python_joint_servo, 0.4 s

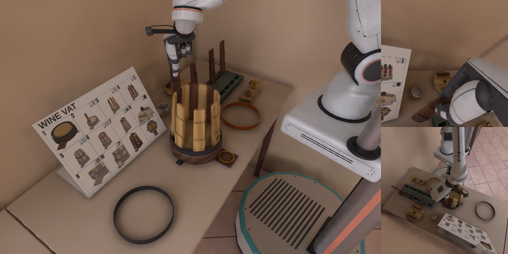R joints -41 22 99 -59 63 78, 588 318 1032, -2 2 -100, 88 -48 -3, 0, tips 22 50 177, 24 77 179, 9 64 89, -14 61 79, -31 59 72. Torso joints 573. Camera -69 865 1533, 53 -51 -68, -69 -72 0
arm.servo_j([-0.722, 0.384, 1.731, -1.036, 1.093, 1.357])
arm.gripper.move(0.000)
arm.move_thumb(0.022, 0.050, 0.177)
arm.move_index(0.024, 0.077, 0.179)
arm.move_middle(0.009, 0.064, 0.089)
arm.move_ring(-0.014, 0.061, 0.079)
arm.move_little(-0.031, 0.059, 0.072)
torso.move(0.573)

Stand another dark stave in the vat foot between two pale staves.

arm.servo_j([-0.783, 0.508, 1.539, -1.070, 1.374, 1.446])
arm.move_thumb(0.025, 0.066, 0.172)
arm.move_index(0.026, 0.060, 0.173)
arm.move_ring(-0.015, 0.061, 0.080)
